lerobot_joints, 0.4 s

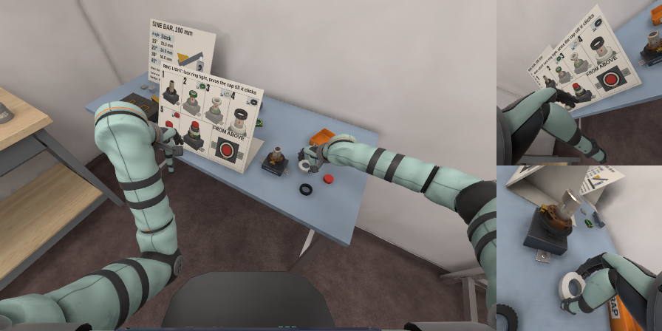R joints 49 52 -65 86 61 -47 46, 543 -218 878, 0 0 -100, 93 36 0, 46, tips 13 10 105, 18 68 105, 4 69 105. L joints 28 -8 6 129 56 -156 62, 432 193 1064, 0 0 -100, -100 0 0, 81, tips 13 10 103, 18 -89 104, 3 -90 105. Torso joints 339. Base. Head 0 50. Camera 91 -1 1462, 61 0 -79, 0 -100 0
{"right_j1.pos": 49.3, "right_j2.pos": 52.2, "right_j3.pos": -64.8, "right_j4.pos": 86.4, "right_j5.pos": 60.5, "right_j6.pos": -47.3, "right_j7.pos": 46.2, "right_grip.pos": 57, "right_thumb_x.pos": 12.6, "right_thumb_y.pos": 9.9, "right_thumb_z.pos": 104.8, "right_index_x.pos": 17.8, "right_index_y.pos": 68.5, "right_index_z.pos": 105.4, "right_middle_x.pos": 3.6, "right_middle_y.pos": 69.1, "right_middle_z.pos": 105.3, "left_j1.pos": 28.5, "left_j2.pos": -7.7, "left_j3.pos": 6.1, "left_j4.pos": 129.3, "left_j5.pos": 56.2, "left_j6.pos": -156.2, "left_j7.pos": 62.2, "left_grip.pos": 100, "left_thumb_x.pos": 12.7, "left_thumb_y.pos": 10.3, "left_thumb_z.pos": 103.3, "left_index_x.pos": 17.8, "left_index_y.pos": -89.0, "left_index_z.pos": 104.3, "left_middle_x.pos": 3.4, "left_middle_y.pos": -89.5, "left_middle_z.pos": 105.2, "t1.pos": 339.5, "forward.pos": 0.0, "left.pos": 0.0, "turn_left.pos": 0.0, "pan.pos": -0.1, "tilt.pos": 50.0}

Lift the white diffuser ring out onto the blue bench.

{"right_j1.pos": 49.1, "right_j2.pos": 51.9, "right_j3.pos": -64.9, "right_j4.pos": 85.9, "right_j5.pos": 60.3, "right_j6.pos": -46.9, "right_j7.pos": 45.9, "right_grip.pos": 39, "right_thumb_x.pos": 13.2, "right_thumb_y.pos": 27.4, "right_thumb_z.pos": 102.6, "right_index_x.pos": 17.0, "right_index_y.pos": 57.3, "right_index_z.pos": 104.1, "right_middle_x.pos": 3.4, "right_middle_y.pos": 62.8, "right_middle_z.pos": 104.0, "left_j1.pos": 28.5, "left_j2.pos": -7.7, "left_j3.pos": 6.1, "left_j4.pos": 129.3, "left_j5.pos": 56.2, "left_j6.pos": -156.2, "left_j7.pos": 62.2, "left_grip.pos": 100, "left_thumb_x.pos": 12.7, "left_thumb_y.pos": 10.3, "left_thumb_z.pos": 103.3, "left_index_x.pos": 17.8, "left_index_y.pos": -89.0, "left_index_z.pos": 104.3, "left_middle_x.pos": 3.4, "left_middle_y.pos": -89.5, "left_middle_z.pos": 105.2, "t1.pos": 339.5, "forward.pos": 0.0, "left.pos": 0.0, "turn_left.pos": 0.0, "pan.pos": -0.1, "tilt.pos": 50.0}
